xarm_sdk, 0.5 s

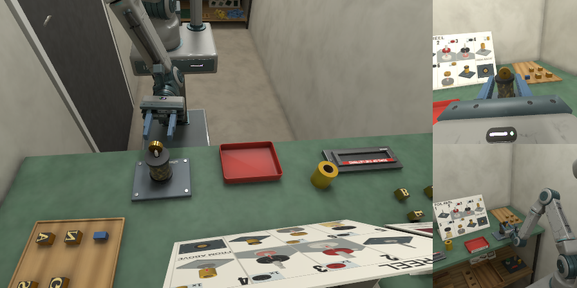R 646 4 124, 99 -12 0, -12 -99 0, 46. Camera 1046 75 562, -63 12 -77, 13 99 4
arm.set_servo_cartesian([646.2, 3.9, 124.1, 18.5, -89.8, 154.6])
arm.set_gripper_position(356)

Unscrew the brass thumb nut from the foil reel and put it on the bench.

arm.set_servo_cartesian([668.8, 2.1, 124.8, 54.8, -89.9, 118.4])
